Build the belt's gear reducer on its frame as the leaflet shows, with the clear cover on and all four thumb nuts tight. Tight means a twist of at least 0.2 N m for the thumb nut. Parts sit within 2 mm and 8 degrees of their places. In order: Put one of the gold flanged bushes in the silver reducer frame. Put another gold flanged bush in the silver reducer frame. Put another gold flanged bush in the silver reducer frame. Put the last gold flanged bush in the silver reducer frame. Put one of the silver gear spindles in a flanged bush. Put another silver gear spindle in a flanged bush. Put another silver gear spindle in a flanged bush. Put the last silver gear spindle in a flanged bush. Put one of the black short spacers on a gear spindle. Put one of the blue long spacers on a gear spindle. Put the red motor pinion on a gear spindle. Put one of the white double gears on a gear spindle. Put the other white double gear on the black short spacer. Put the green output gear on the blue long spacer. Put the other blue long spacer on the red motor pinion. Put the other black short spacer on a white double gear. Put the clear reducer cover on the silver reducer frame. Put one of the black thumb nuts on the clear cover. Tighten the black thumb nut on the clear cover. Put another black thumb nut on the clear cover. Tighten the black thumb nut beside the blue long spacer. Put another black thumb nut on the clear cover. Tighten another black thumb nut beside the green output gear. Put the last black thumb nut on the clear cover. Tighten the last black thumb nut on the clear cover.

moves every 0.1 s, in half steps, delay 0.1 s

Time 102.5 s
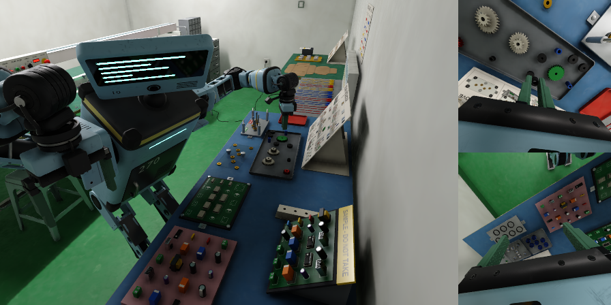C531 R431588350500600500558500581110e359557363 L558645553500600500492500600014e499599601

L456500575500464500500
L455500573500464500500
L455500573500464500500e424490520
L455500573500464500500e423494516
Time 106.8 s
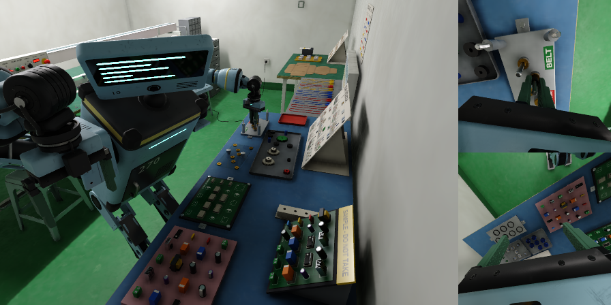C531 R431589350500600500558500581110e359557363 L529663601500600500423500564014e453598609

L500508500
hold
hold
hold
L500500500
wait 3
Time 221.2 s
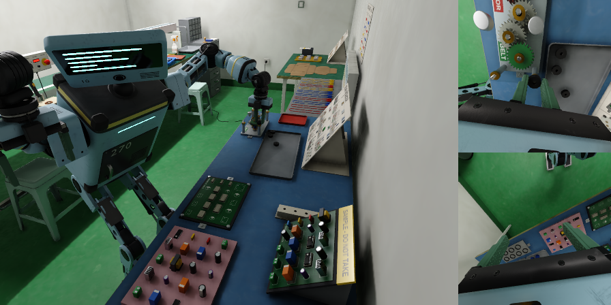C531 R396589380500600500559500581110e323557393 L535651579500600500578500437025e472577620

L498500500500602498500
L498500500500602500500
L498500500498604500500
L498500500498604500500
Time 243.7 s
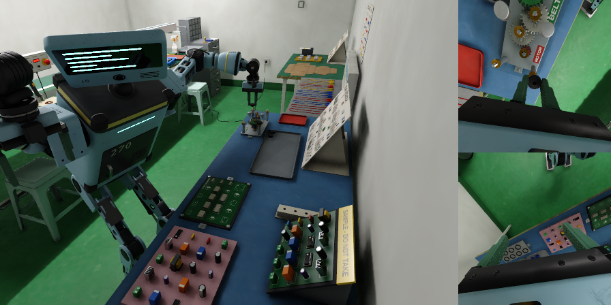C531 R396589380500600500559500581110e323557393 L529647629501600500402501522025e452584633

L504506502500500502500
L504508504
L504510502
L502510500
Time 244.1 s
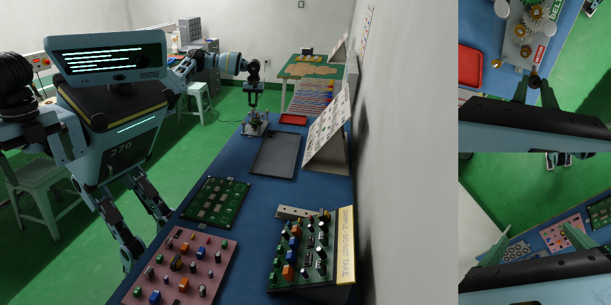C531 R396589380500600500559500581110e323557393 L530648630500600500402500522025e453585632

L500510500
L500510500
L500510500
L500510500
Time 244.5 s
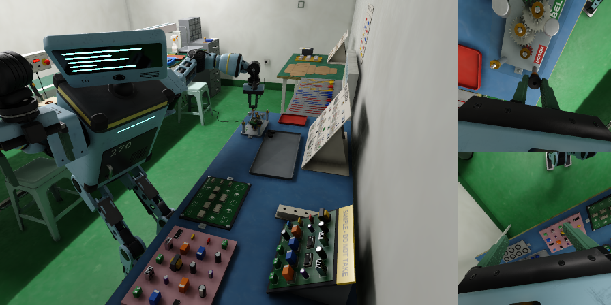C531 R396589380500600500559500581110e323557393 L530651630500600500402500522025e454585632

L500508500
hold
hold
L500506500500514500500
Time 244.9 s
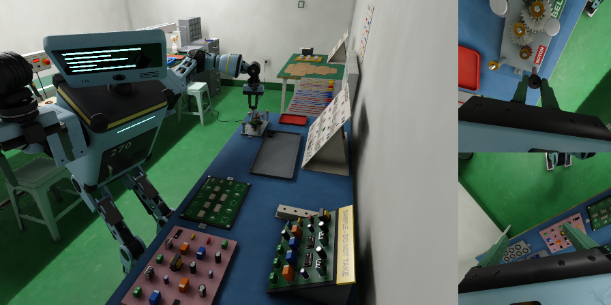C531 R395589380500600500559500581110e323557393 L530651630500600500402500522025e454585632

L500506500500532500500
L500506500500560500500e498512504
L500506500500588500500
L500506500500600500500
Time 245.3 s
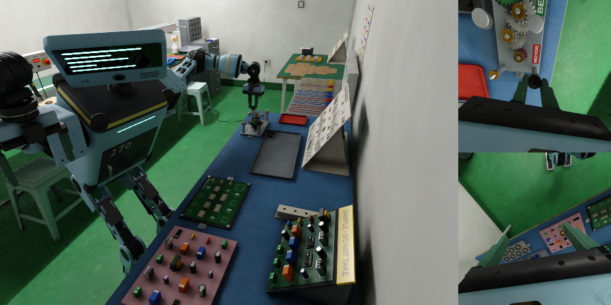C531 R396589380500600500559500581110e323557393 L530651630500600500421500561025e454587633

L500506500498598500500
L502506500498574500500
L502506500500544498500e498508502
L500506500500522498500
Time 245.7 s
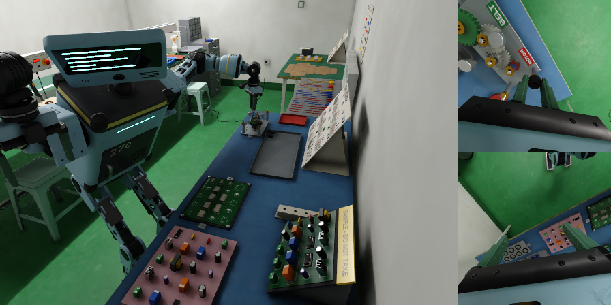C531 R395589380500600500559500581110e323557393 L530651630500600500464500593025e453588633

hold
hold
hold
L500504500498486500514
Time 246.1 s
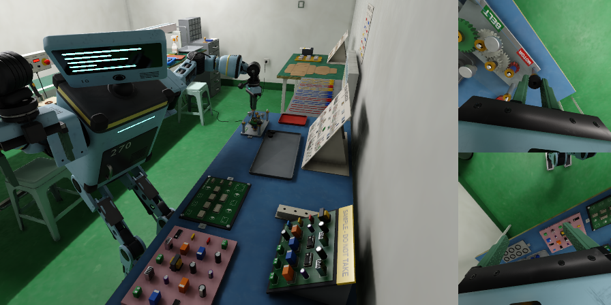C531 R396589380500600500559500581110e323557393 L530651630500600500467500594025e453588633

L500502500498468500511
L502500500500440500500
L500498500500412500500e500498500
L500498500500400500500
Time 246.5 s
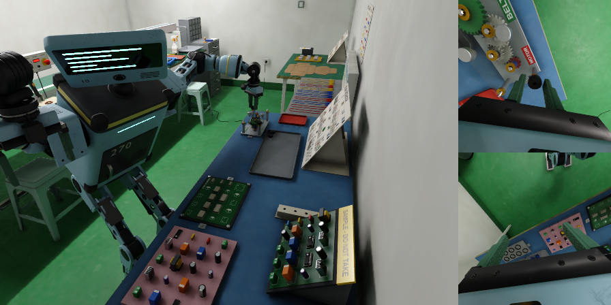C531 R396589380500600500559500581110e323557393 L530651630500600500437500578036e454587633

L500500500500398500500
L500500500500396500500
L500500500500396500500e500492498
L500500500500398500500
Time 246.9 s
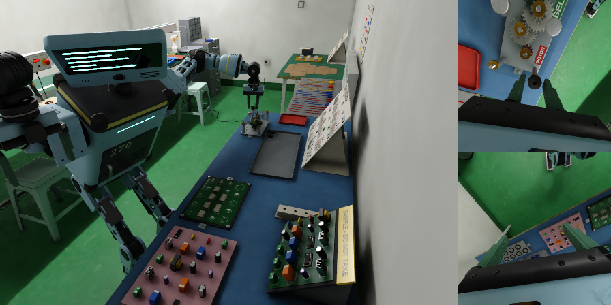C531 R396589380500600500559500581110e323557393 L530651630500600500400500501036e454585632

L500500500500398500500
L500500500500398500500
L500500500500398500500e502490496
L500500500500398502500
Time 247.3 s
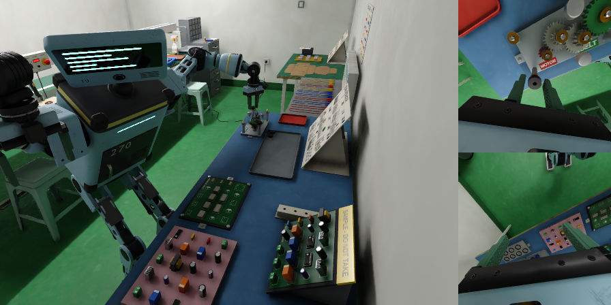C531 R396589380500600500559500581110e323557393 L530651630500600500428500431036e454582631

L500500500500396502500
L500500500500396500500e502488496
L500500500502398500500
L498500500500398500500
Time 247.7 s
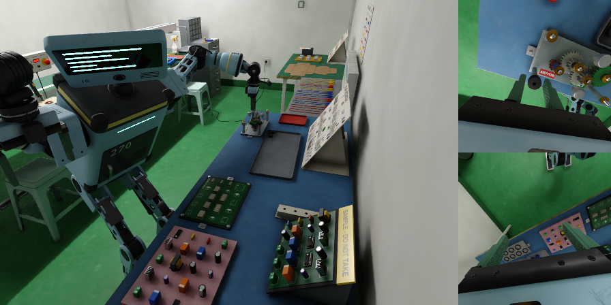C531 R396588380500600500559500581110e323557393 L530651630500600500498500400036e455579630

L500500500500398500500e501486494
L500500500500398500500
L500500500500398500500
L500500500500396502500e505484491
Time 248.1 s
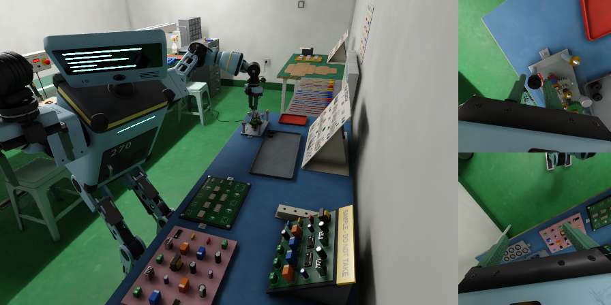C531 R396589380500600500559500581110e323557393 L530651630500600500568500427036e456575628

L500500500500396502500
L500500500500398500500
L500500500502398500500e505482489
L500500500500398502500
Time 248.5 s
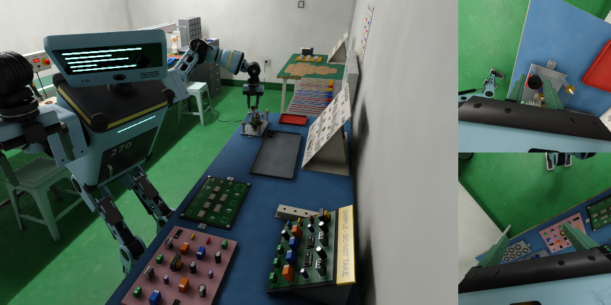C531 R396589380500600500559500581110e323557393 L530651630500600500600500497036e457571626

L500500500500398502500
L500500502500396500500
L498500500500398500500e508478483
L498500500500398500500
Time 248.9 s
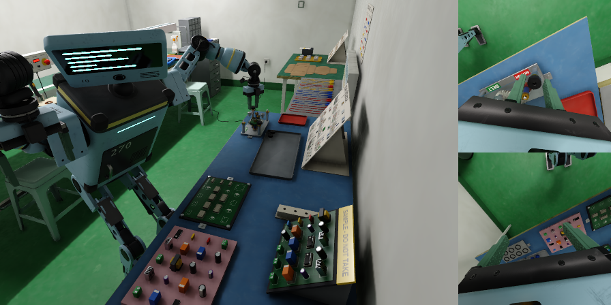C531 R396589380500600500559500581110e323557393 L530651630500600500574500568036e459566622

L500500500500402500500
L500500500500428502500e511486487
L500500500500458502483
L500502500500492500500
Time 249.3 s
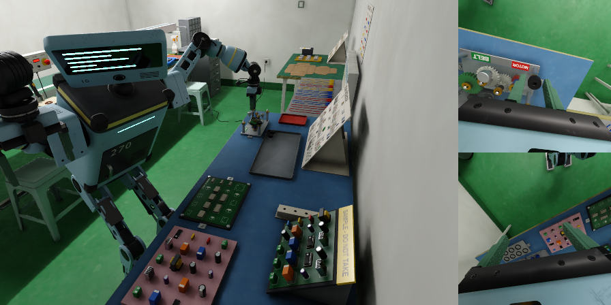C531 R396588380500600500559500581110e323557393 L530651630500600500527500596030e461563619

L500500500500524500500
L500500500500562500500
L500500500500590498500
L500500500500600498500e484528524
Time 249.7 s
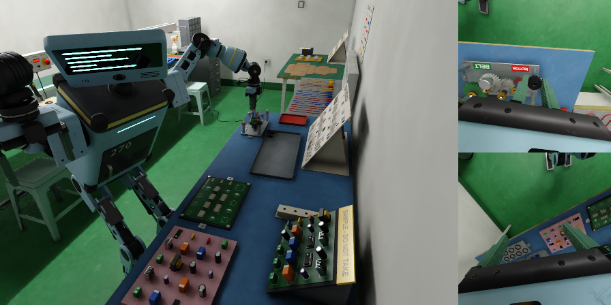C531 R396589380500600500559500581110e323557393 L530651630500600500563500577026e460565621

L500500500500602500490
L500500500500604500500
L500500498500604500500
L500500498498602500500
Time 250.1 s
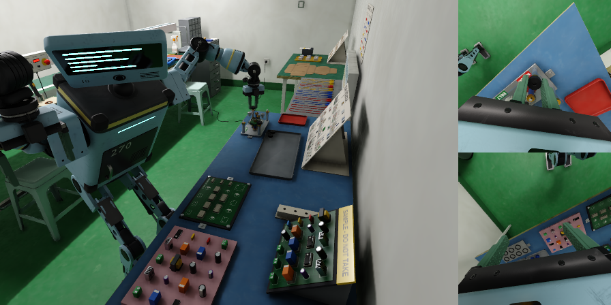C531 R396589380500600500559500581110e323557393 L530651630500600500598500520026e458569625

L500500498498602500500e490524517
L500500498498604498500
L500500498498604498500
L500498498500602498500
